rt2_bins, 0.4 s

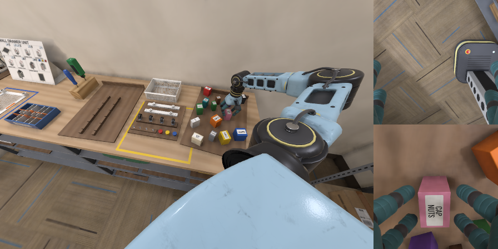R 327 -583 844, 0 0 -100, 66 75 0, 43, tips 18 -30 131, 19 30 132, -19 29 131, -19 -29 132. L 377 425 1142, 0 0 -100, 0 -100 0, 112, tips 19 66 131, 19 -66 131, -19 -66 131, -19 66 131. Base. Head -41 53. Camera 108 -50 1401, 45 -40 -80, -66 -75 0

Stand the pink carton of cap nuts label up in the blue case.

0 128 128 128 128 128 128 188 128 134 128 128 122 128 128 123 128 128 134 128 128 128 128 128 128 128 0 128 128 128 128 128 128 128 128 128 128 128 128 128 128 128 128 128
